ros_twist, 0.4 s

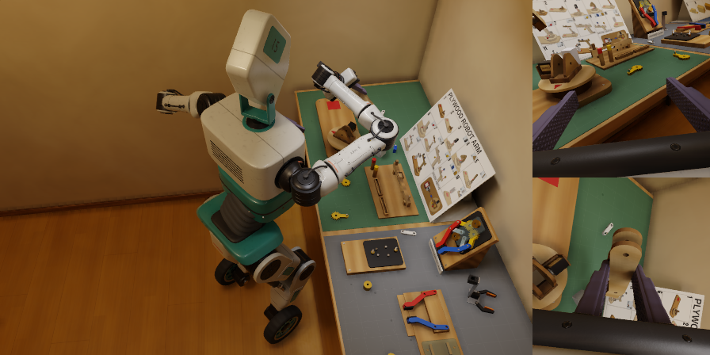R 567 16 242, 72 -8 -69, 61 -41 68, 31. L 323 121 78, 33 -93 -18, -94 -33 0, 128. Base. Camera -521 -830 1407, 37 51 -77, 77 -64 -5

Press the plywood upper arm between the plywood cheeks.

right_twist: {linear: {x: -0.116, y: 0.025, z: 0.019}, angular: {x: 0.88, y: -0.22, z: -0.73}}
right_gripper: {position: 0.000}
left_twist: {linear: {x: 0.000, y: 0.000, z: 0.000}, angular: {x: 0.00, y: 0.00, z: 0.00}}
left_gripper: {position: 0.128}
cmd_vel: {linear: {x: 0.000, y: 0.000}, angular: {z: 0.000}}
